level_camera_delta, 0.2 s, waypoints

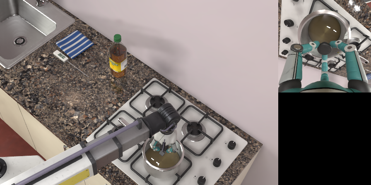R 130 1501 801, 0 100 0, -75 0 66, 33, tips 0 -24 145, 20 13 146, -22 13 146. Camera 1686, 1 81 58, 100 -2 0

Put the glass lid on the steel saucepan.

R500505500500500500485t500514494i479491490m521490490
